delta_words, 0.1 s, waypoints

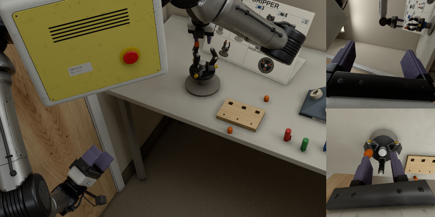R 79 857 1144, 8 95 29, 95 1 -31, 38. L -263 892 645, 69 -37 62, 10 90 42, 94. Base. Camera 1100, -6 73 68, 100 9 0

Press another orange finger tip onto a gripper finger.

R right 91 down 14 near 50 tipnear 1 cw 10 tipleft 1 open 1 L right 1 near 1 B500500500
